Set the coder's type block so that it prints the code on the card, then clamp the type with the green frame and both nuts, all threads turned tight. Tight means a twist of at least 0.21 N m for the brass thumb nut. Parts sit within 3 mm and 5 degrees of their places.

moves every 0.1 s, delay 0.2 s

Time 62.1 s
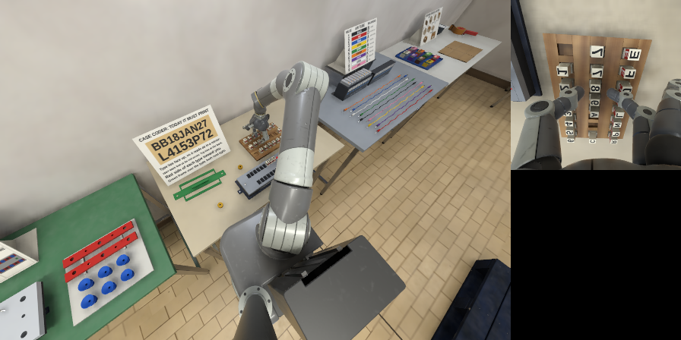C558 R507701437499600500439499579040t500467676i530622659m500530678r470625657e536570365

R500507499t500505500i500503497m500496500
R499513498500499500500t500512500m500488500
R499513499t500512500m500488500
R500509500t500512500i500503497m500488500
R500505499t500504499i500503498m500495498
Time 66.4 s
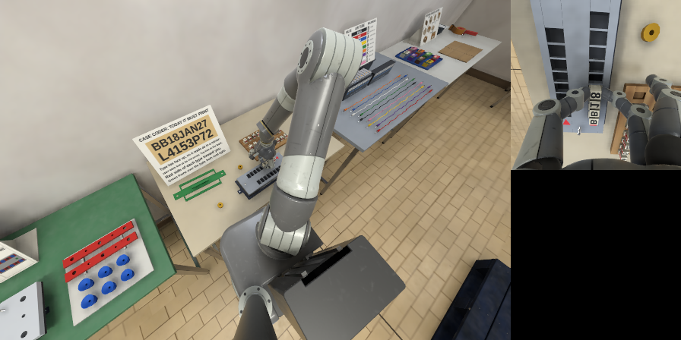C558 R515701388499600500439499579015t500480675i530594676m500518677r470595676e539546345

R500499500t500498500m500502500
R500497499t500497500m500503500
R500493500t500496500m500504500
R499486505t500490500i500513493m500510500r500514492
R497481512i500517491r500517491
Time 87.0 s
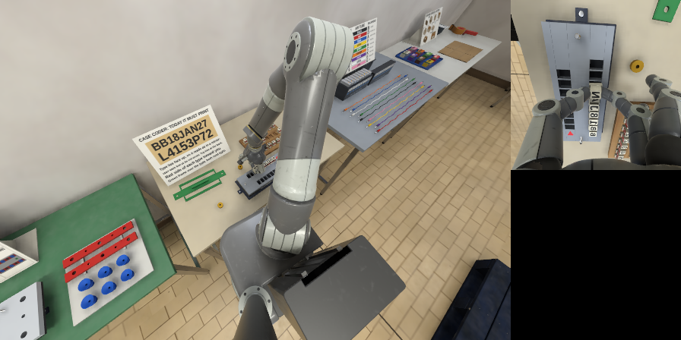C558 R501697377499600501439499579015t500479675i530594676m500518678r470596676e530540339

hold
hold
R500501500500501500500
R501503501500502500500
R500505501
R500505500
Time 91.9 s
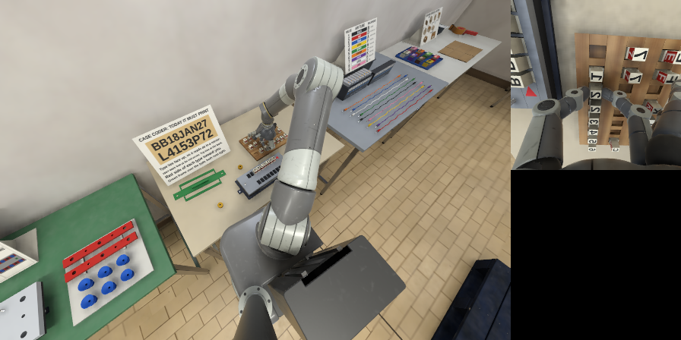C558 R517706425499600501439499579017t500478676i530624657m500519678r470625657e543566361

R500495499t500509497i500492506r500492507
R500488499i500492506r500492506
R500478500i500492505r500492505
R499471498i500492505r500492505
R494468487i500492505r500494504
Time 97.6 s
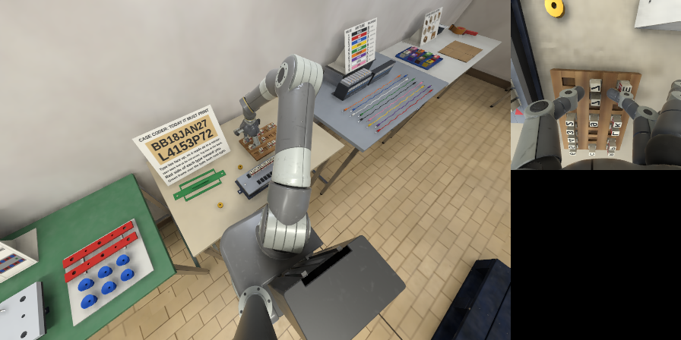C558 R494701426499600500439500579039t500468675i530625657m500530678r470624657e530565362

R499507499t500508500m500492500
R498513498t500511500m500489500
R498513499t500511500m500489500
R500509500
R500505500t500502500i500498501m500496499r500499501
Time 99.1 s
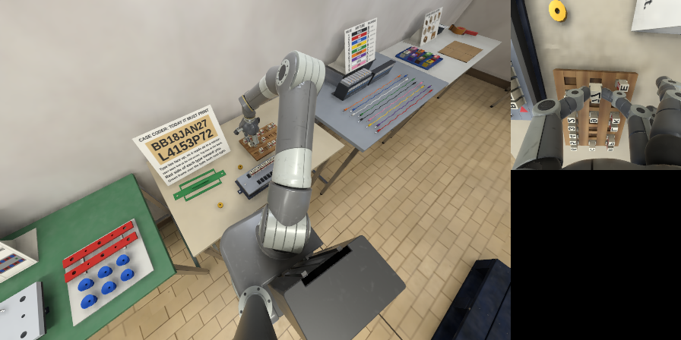C558 R493696425499600501439499579015t500479675i530607670m500518677r470607670e530562360

R498492453i500493504
R498498451
R499500451i500498501r500496501
R499500450
R498500450
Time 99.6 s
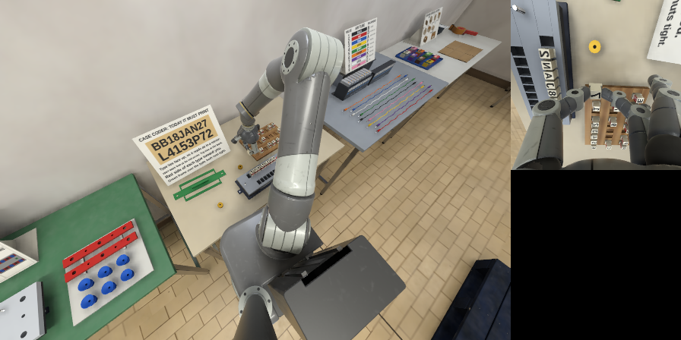C558 R493689400499600502439498579015t500479675i530597676m500518677r470597675e531547347

R498502451
R499504454
R499512467
R500519481
R500516492
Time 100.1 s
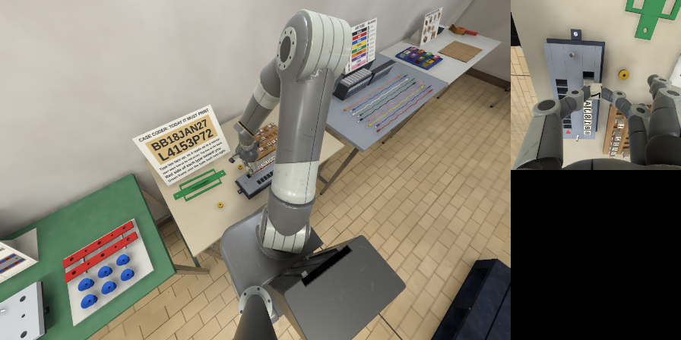C558 R492690374499600502439498579015t500479675i530597676m500518677r470594676e526537335

R500509498
R500504499
hold
hold
hold
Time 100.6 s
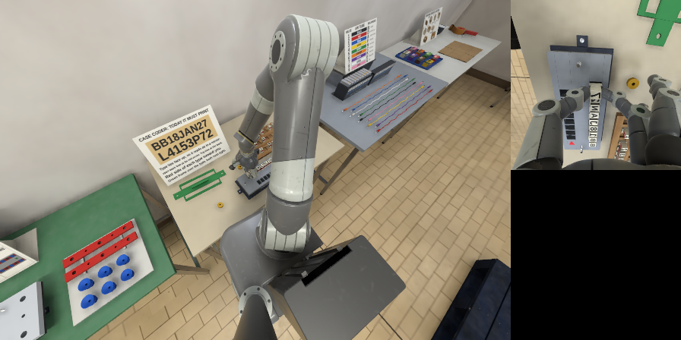C558 R492697371499600501439499579015t500479675i530597676m500518677r470594676e523539338

hold
R500501500500499500500
R499503500501498501500
R499504500e501503504
R500505500e500503505
R500505501e498503504
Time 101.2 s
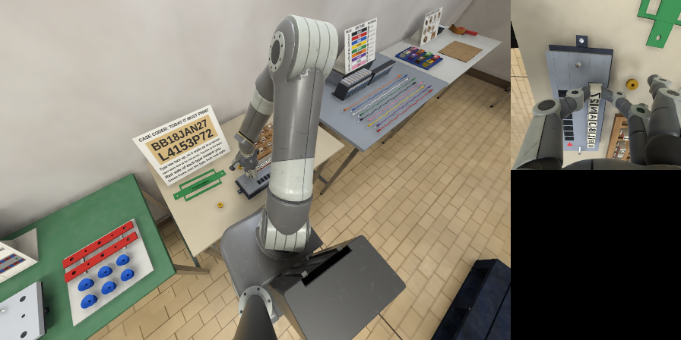C558 R492697371498600502437498578015t500479675i530597676m500518677r470594676e523539339

R500505500e497503503
R500504500e498503503
R500503500e498502503
R500502500e498501502
Re499501501
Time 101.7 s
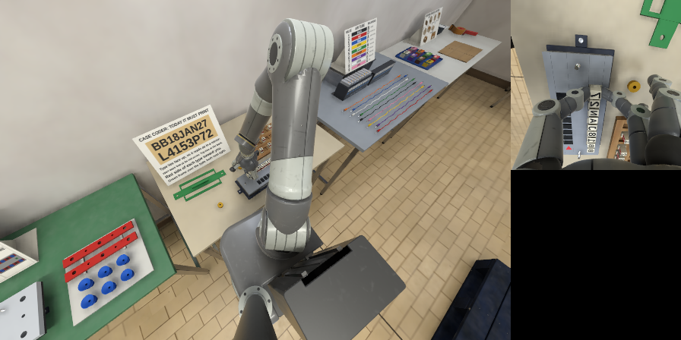C558 R492700371498600501437498578015t500479675i530597676m500517677r470594676e522541341

hold
hold
R500501500t500504499m500494498
Rt500499500m500499500
Rt500498500m500501500
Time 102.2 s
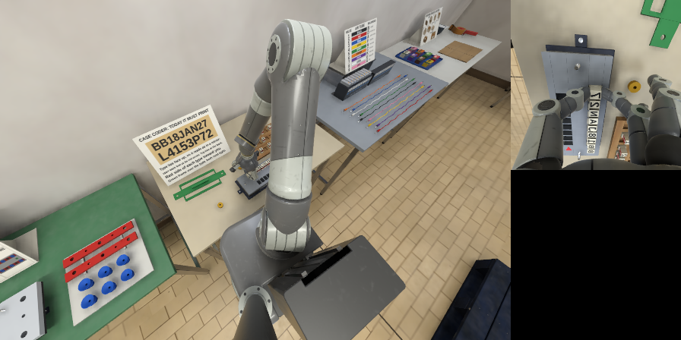C558 R492701371498600502437498578015t500479675i530597676m500518677r470594676e522541341

R500499500t500497500m500503500
R500496500t500497500m500504500
R500493501t500492500i500508496m500509500r500509496
R502486506t500492500i500516491m500509500r500519490
R503481514t500493500i500520487m500507500r500518490
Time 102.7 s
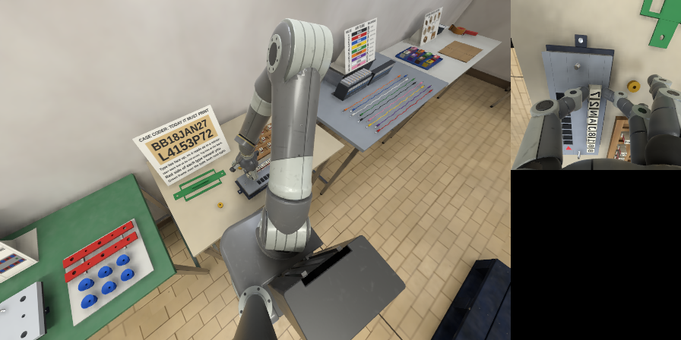C558 R492700371498600502437498578023t500476676i530597676m500521678r470594676e522541341

R507486529i500516488m500504500r500516490
R510493545i500512490r500513491
R511498552i500508493r500510492
R512500552i500505496r500506495
R512500551r500502498
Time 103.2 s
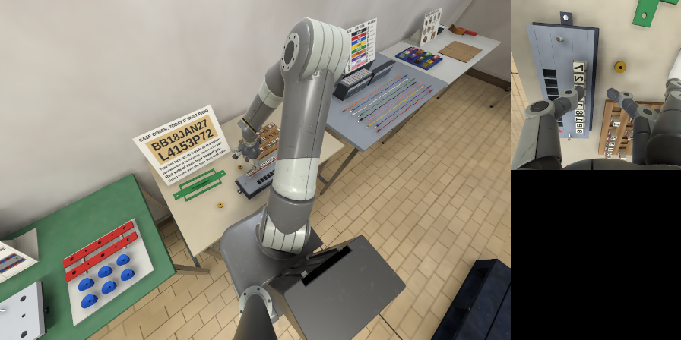C558 R495693384498600502437498578039t500468676i530619661m500530678r470618663e530541341

R512500551500501499500i500501499r500505496e511522520
R511500551
R511500551r500503497
R512500551
R511500551
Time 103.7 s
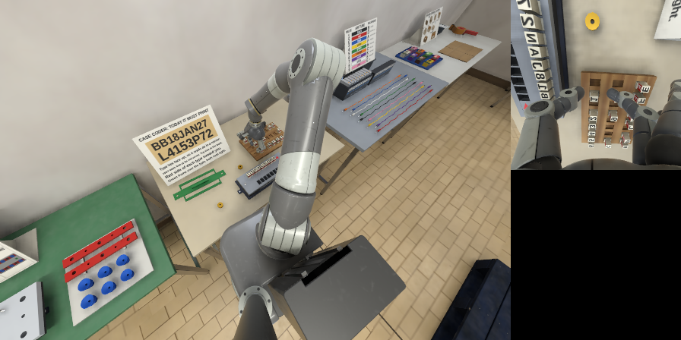C558 R502693415499600500438499578039t500468676i530624657m500530678r470625657e536553352

R511500551
R511501551
R512504551
R511507548
R508513538
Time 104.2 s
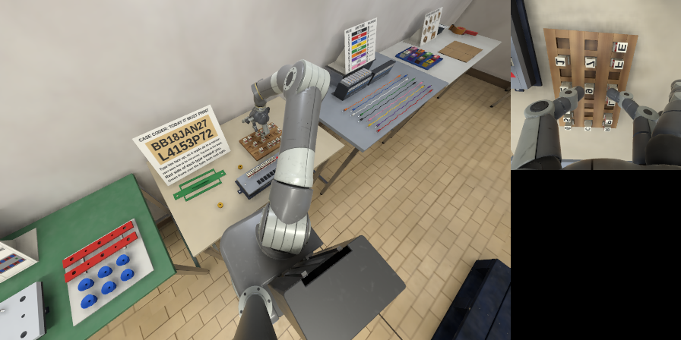C558 R508693444499600500438499578039t500468676i530624657m500530678r470625657e536569364

R506517526501501499500
R503514513
R500509505
R499504501
hold
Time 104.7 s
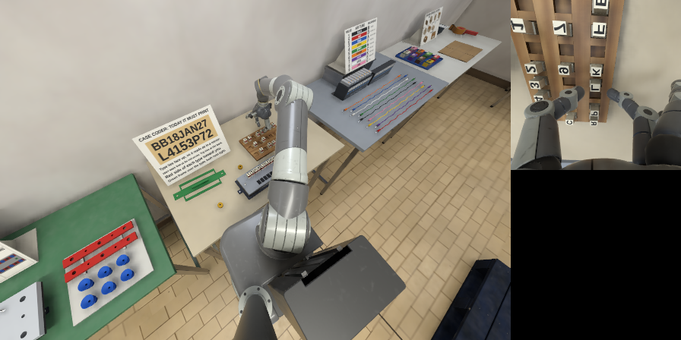C558 R511700459500600500439500579039t500468676i530624657m500530678r470625657e532588373

hold
hold
R501507499t500508500m500492500
R501513498500501500500t500511500m500489500
R501514498t500511500m500489500
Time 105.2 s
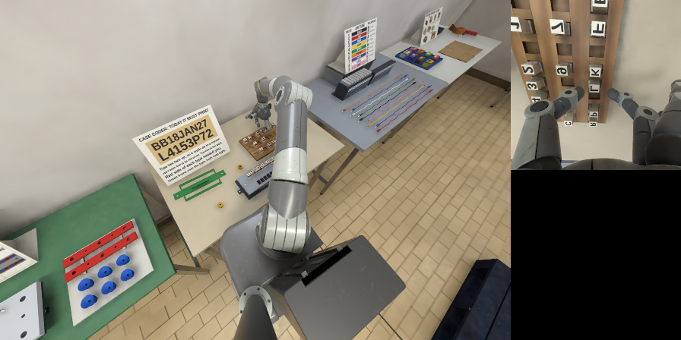C558 R511701460500600501439499579039t500468676i530624657m500530678r470625657e532588373

R500509500t500505500m500497500
R500504500t500503499i500498502m500495498r500498502
Rt500506498i500494505m500490497r500493506
Rt500509497i500493506m500485495r500493506
R500499500i500492506m500487496r500492506
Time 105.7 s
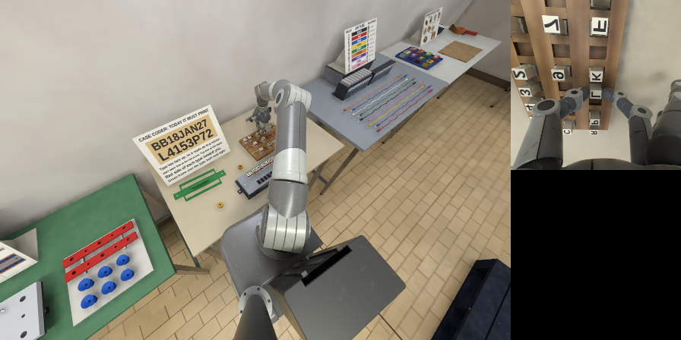C558 R511706459500600500439499579018t500478675i530624658m500519677r470624657e532591374

R500495500t500509497i500492506r500492506
R500488500i500492506r500492506e505494497
R500478500i500492505r500492505
R501469497i500492505m500487495r500492505
R505468485i500492505r500492505
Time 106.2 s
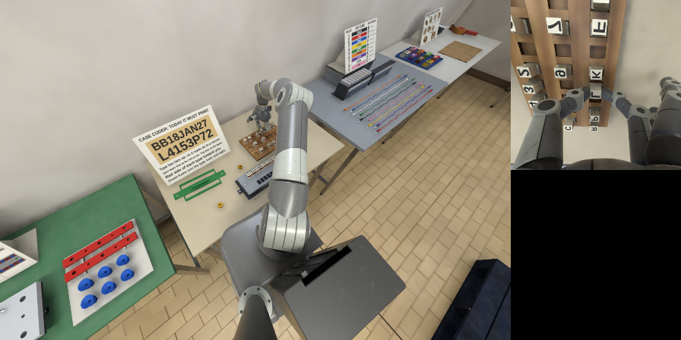C558 R511703459500600501439499579015t500479675i530612667m500518677r470612667e533590373

R510471471i500492505r500492505
R514481460i500492504r500492505
R516492455
R516499453i500495502
R516500452i500496502r500499500
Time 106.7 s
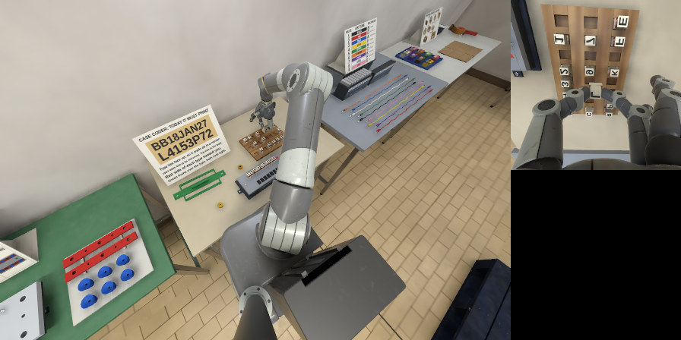C558 R516689446500600501439499579015t500479675i530599674m500518677r470600674e539571365

R517499452e516473475
R517499452
R517500453r500498501
R516500453
R516500453
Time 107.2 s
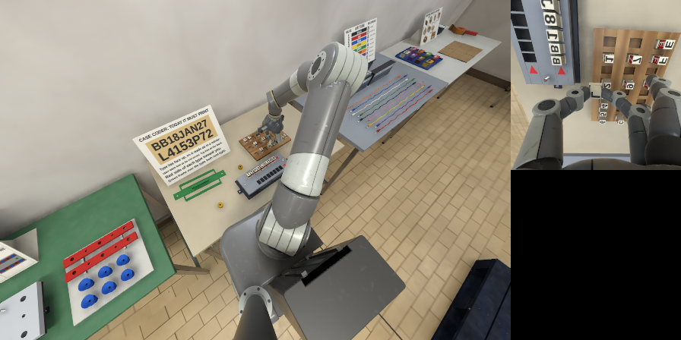C558 R525689422500600502439499579015t500479675i530595676m500518677r470598675e547554350

R517500453
R517501453499499500500
R515504456
R511512468e507497490
R506519482
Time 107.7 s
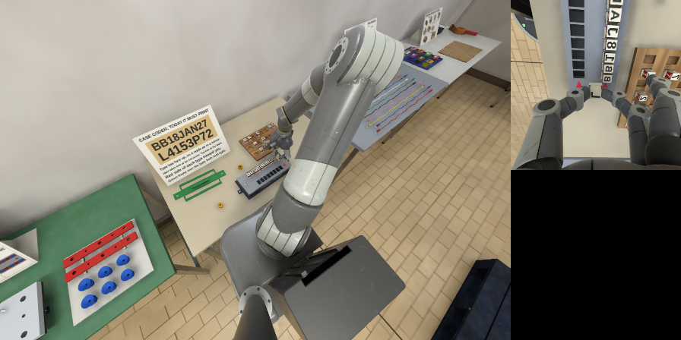C558 R535690393500600501439499579015t500479675i530594677m500518677r470596676e550542335

R502517493
R500510498
hold
R500500499
hold
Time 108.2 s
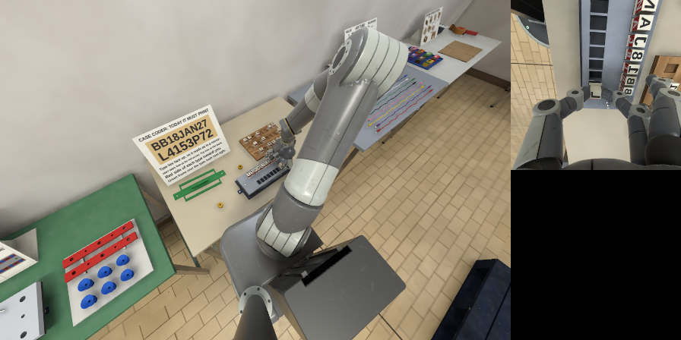C558 R538696385500600501439499579015t500479675i530594677m500518677r470596676e553543335

hold
R500500500
R500502500
R501504501501500501500
R501505501
R500505500
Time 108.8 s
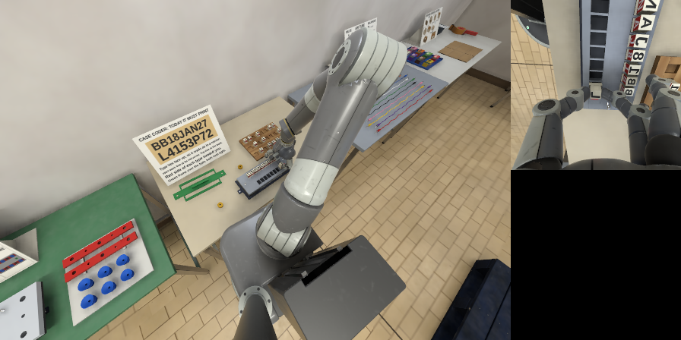C558 R538697385500600501439499579015t500479675i530594677m500518677r470596676e552543336

R499505500
R500505500
R500504500
R500503500
R500502500
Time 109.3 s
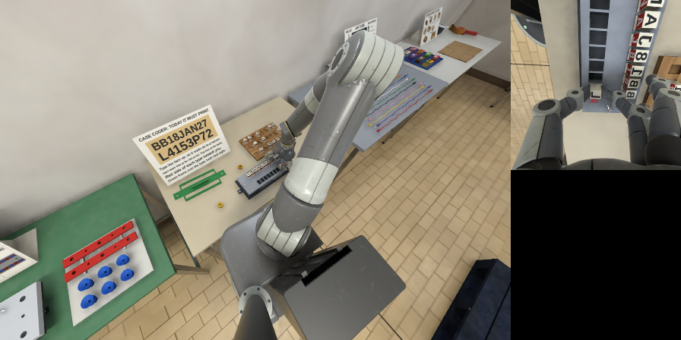C558 R538700385499600501439498579015t500479675i530594677m500518677r470596676e553545337

hold
hold
Rt500506498m500490497
R499501500t500502499m500497499
Rt500499500m500501500
R500500500t500498500m500502500
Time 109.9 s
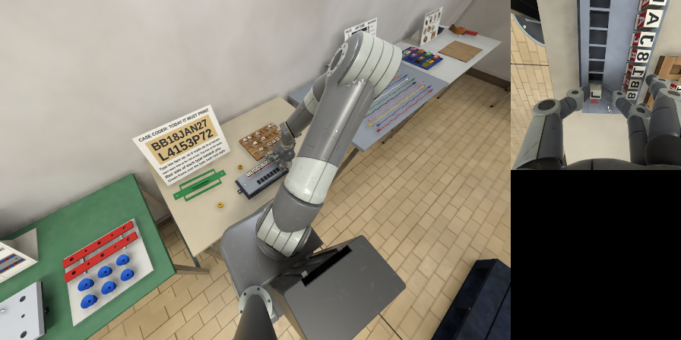C558 R538701385499600501439498579015t500479675i530594677m500518678r470596676e553545338

R500497500t500497500m500503500
R500492501t500496500m500504500
R500485506t500490500i500515492m500510500r500514492
R500481513i500520489r500517490
R500485530i500523485r500516490
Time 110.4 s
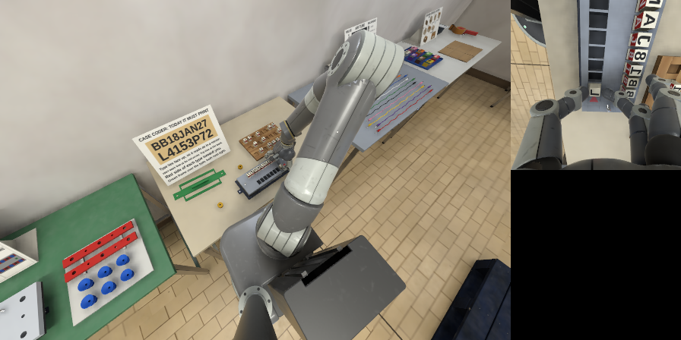C558 R538698386499600501438498579024t500475675i530595676m500522678r470596676e553544337

R500493545i500515489r500516489
R499498552i500511491r500513490
R499500553m500501500
R499500552i500504497r500504497
R500501552500500499500r500505496e500527526
